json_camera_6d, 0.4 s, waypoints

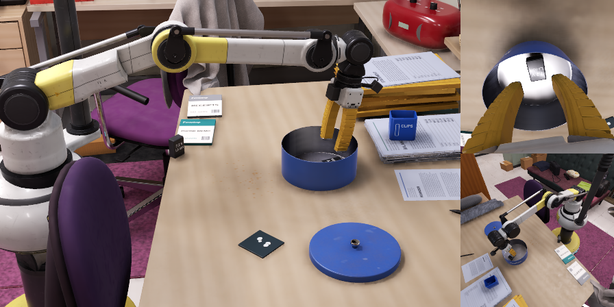R 266 -26 1915, -16 89 42, 37 45 -81, 53. Camera 1007, -3 -87 -49
{"arm": {"position": [0.266, -0.026, 1.915], "rotation": [0.914, -0.028, 0.405, 0.374, 0.448, -0.812], "gripper": 0.053}}

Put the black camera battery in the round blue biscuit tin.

{"arm": {"position": [0.191, -0.070, 1.912], "rotation": [0.877, -0.109, 0.468, 0.467, 0.424, -0.776], "gripper": 0.053}}
